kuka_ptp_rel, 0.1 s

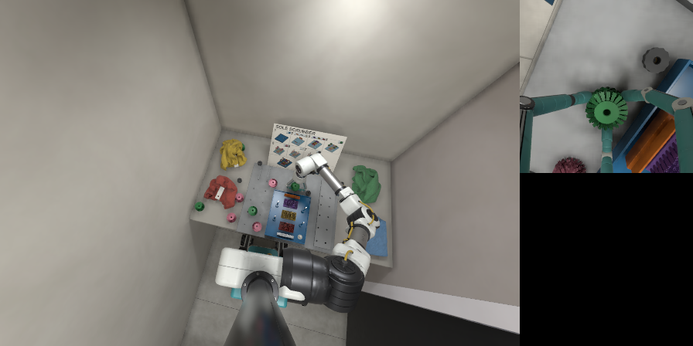R joints 41 32 -59 78 -129 82 41, 509 -140 809, 0 0 -100, -100 6 0, 46, tips 0 -28 198, 25 15 199, -27 16 199. Torso joints 530. Base. Camera 34 2 2031, 40 7 -92, 16 -99 0

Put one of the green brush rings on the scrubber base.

PTP_REL {A1 0.43, A2 0.37, A3 0.13, A4 1.00, A5 0.37, A6 0.89, A7 0.39}
GRIP(31.3)
